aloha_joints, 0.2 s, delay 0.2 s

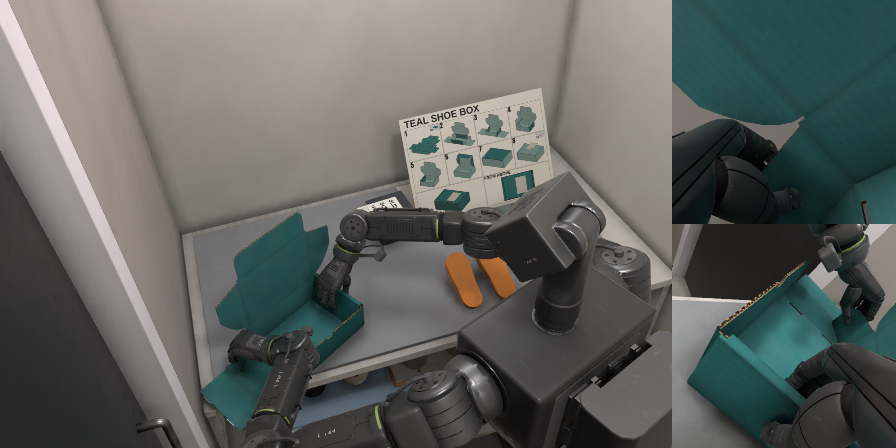R joints 74 0 -80 43 103 -68 -66, 571 80 53, 2 -3 -100, -18 98 -4, 16, tips 14 29 104, 17 58 105, 4 58 104, -11 57 101, -23 54 91. L joints 50 59 -73 106 -2 -71 95, 582 340 55, 42 22 -88, -77 -42 -47, 0, tips 13 -37 102, 19 -49 104, 4 -45 105, -10 -44 101, -23 -47 92. Torso joints 728. Base. Camera -301 579 1203, 64 -38 -67, -57 -81 -9
[0.869, 1.027, -1.279, 1.848, -0.035, -1.245, 1.662, 0.00, 0.013, -0.037, 0.102, 0.019, -0.049, 0.104, 0.004, -0.045, 0.105, -0.010, -0.044, 0.101, -0.023, -0.047, 0.092, 1.289, 0.003, -1.396, 0.753, 1.801, -1.179, -1.150, 0.20, 0.014, 0.029, 0.104, 0.017, 0.058, 0.105, 0.004, 0.058, 0.104, -0.011, 0.057, 0.101, -0.023, 0.054, 0.091, 0.728, 0.000, 0.000, 0.000]

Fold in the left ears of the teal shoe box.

[0.870, 1.023, -1.279, 1.858, -0.041, -1.260, 1.660, 0.00, 0.012, -0.059, 0.091, 0.018, -0.039, 0.099, 0.004, -0.028, 0.093, -0.010, -0.040, 0.100, -0.023, -0.046, 0.092, 1.294, 0.028, -1.399, 0.804, 1.791, -1.187, -1.114, 0.01, 0.017, 0.060, 0.087, 0.017, 0.040, 0.099, 0.004, 0.049, 0.102, -0.011, 0.055, 0.101, -0.023, 0.053, 0.091, 0.727, 0.000, 0.000, 0.000]
